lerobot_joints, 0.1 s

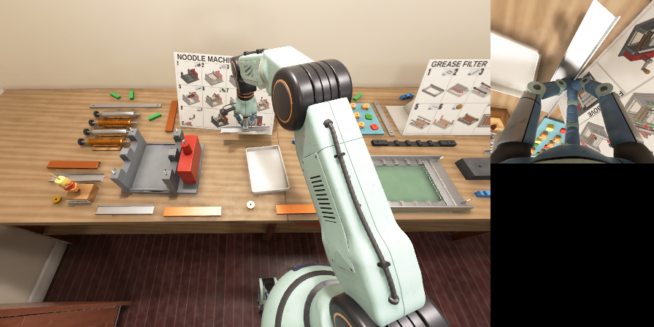R joints -19 55 62 -2 60 18, 616 210 81, 0 0 -100, 100 2 0, 0, tips 0 -9 145, 5 4 144, -6 4 144. Torso joints 321. Base. Head 0 57. Camera 37 210 696, 54 0 -84, 0 -100 0
{"j1.pos": -18.8, "j2.pos": 54.5, "j3.pos": 61.6, "j4.pos": -1.6, "j5.pos": 60.2, "j6.pos": 18.4, "grip.pos": 0, "thumb_x.pos": 0.0, "thumb_y.pos": -8.6, "thumb_z.pos": 144.5, "index_x.pos": 4.7, "index_y.pos": 3.8, "index_z.pos": 144.1, "middle_x.pos": -5.7, "middle_y.pos": 3.8, "middle_z.pos": 144.0, "t1.pos": 321.3, "forward.pos": 0.0, "left.pos": 0.0, "turn_left.pos": 0.0, "pan.pos": 0.1, "tilt.pos": 57.4}

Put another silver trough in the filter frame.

{"j1.pos": -18.8, "j2.pos": 54.5, "j3.pos": 61.6, "j4.pos": -1.6, "j5.pos": 60.5, "j6.pos": 18.4, "grip.pos": 7, "thumb_x.pos": 0.0, "thumb_y.pos": 6.4, "thumb_z.pos": 135.5, "index_x.pos": -14.3, "index_y.pos": -8.2, "index_z.pos": 129.1, "middle_x.pos": 13.3, "middle_y.pos": -7.2, "middle_z.pos": 130.0, "t1.pos": 321.2, "forward.pos": -0.1, "left.pos": 0.1, "turn_left.pos": 0.0, "pan.pos": 0.1, "tilt.pos": 57.4}
